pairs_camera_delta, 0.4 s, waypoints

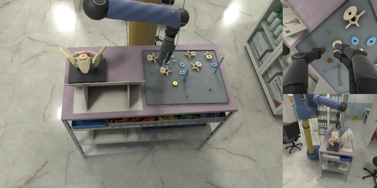R 134 -205 1474, -15 63 76, 56 -58 59, 25, tips 0 -24 176, 15 23 178, -15 23 178. Base. Camera 2159, 6 -50 -86

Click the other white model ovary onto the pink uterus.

position x=+110 y=-60 z=+106 rotation rx=-5.2 ry=+3.6 rz=+16.8 grip=-1 thumb thumb_x=+0 thumb_y=+0 thumb_z=+0 index index_x=+0 index_y=+0 index_z=-1 middle middle_x=+0 middle_y=+0 middle_z=+0 | base forward=+0 left=+0 turn_left=+0.0
